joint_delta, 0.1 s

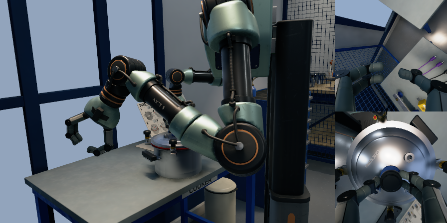R joints -23 47 130 43 -96 32, 302 -339 208, 0 0 -100, 100 -5 0, 38, tips 0 -29 145, 12 24 147, -12 26 147. L joints -11 28 141 19 -90 21, 439 282 319, 58 0 -81, -81 0 -58, 25, tips 0 22 130, 12 -20 131, -12 -20 130. Torso joints 943. Base. Camera 68 954 556, 20 -96 -20, -98 -20 -4

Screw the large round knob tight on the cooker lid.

R497503502499502797485t500510497i500491498m500491498 L499498501498499499500t500501500i500500500m500500500 B500500500
